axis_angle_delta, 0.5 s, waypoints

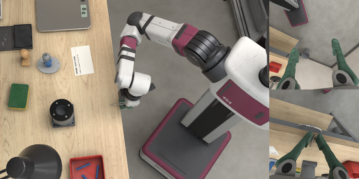R 260 -341 12, 14 -14 -98, 71 71 0, 13. L 270 288 262, 0 0 -100, 0 100 0, 100. Camera 675 -157 1354, -34 -13 -93, -60 79 11

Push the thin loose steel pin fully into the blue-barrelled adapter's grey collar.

right position: -0.1 0.1 -0.2; rotation: -0.86 -0.51 -0.01 0.8; gripper: 0.0
left position: 0.1 -0.1 0.0
